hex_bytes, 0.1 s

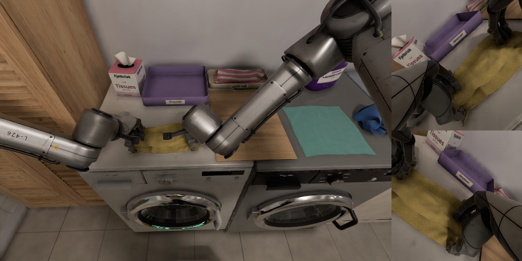R -20 533 421, 0 100 1, -15 -1 99, 50, tips 13 17 134, 25 83 135, 6 84 135, -11 85 131. L -205 534 405, -1 100 1, -13 0 -99, 38, tips 14 -23 134, 24 -76 135, 6 -78 135, -12 -80 131. Base. Head 0 49. Camera 550, 0 75 66, 100 0 0

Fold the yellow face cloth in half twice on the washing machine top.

8038157F98008008006647FD7EE8007FF8107FD80080E8028008008008037E98058008008007B27FD80E7FF8057EB8028077EC801800800800800800800800800
